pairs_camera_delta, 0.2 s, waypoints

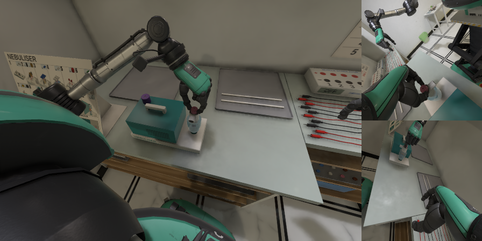R 421 9 307, 7 63 78, -63 -58 52, 40, tips 15 8 124, 15 84 125, 7 43 74, -10 41 66, -21 39 60. L 43 -38 423, 6 63 77, -85 -38 38, 8, tips 16 -31 124, 15 -63 125, 6 -45 63, -10 -42 56, -22 -42 51. Base. Head 31 46. Camera 1292, -6 -62 -78

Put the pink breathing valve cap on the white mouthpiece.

R: position x=+0 y=+0 z=+0 grip=+1 thumb thumb_x=+0 thumb_y=+0 thumb_z=+0 index index_x=+0 index_y=+1 index_z=+0 middle middle_x=+0 middle_y=+0 middle_z=+0 ring ring_x=+0 ring_y=+0 ring_z=+0 little little_x=+0 little_y=+0 little_z=+0 | L: position x=+0 y=-1 z=+0 rotation rx=+0.1 ry=-0.1 rz=+0.0 grip=-8 thumb thumb_x=+0 thumb_y=-4 thumb_z=-1 index index_x=+0 index_y=+4 index_z=-1 middle middle_x=+0 middle_y=+0 middle_z=+2 ring ring_x=+0 ring_y=+0 ring_z=+2 little little_x=+1 little_y=+1 little_z=+2 | base forward=+0 left=+0 turn_left=+0.0 | head pan=-0.2 tilt=+0.0
